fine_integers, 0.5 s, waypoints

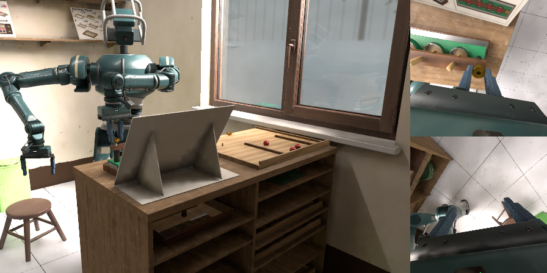R 281 -380 683, 0 0 -100, 0 -100 0, 110. L 591 2 919, 0 0 -100, 52 -86 0, 27. Base. Camera 1866 144 1244, -96 14 -25, 15 99 2
28111,-38047,68346,-31415,9,1,11000,59147,211,91863,-30248,-8404,6,2712,0,0,0

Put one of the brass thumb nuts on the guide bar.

28110,-38043,68346,-31416,12,0,11000,59144,193,91422,-30956,5230,1,2116,2,-3,0
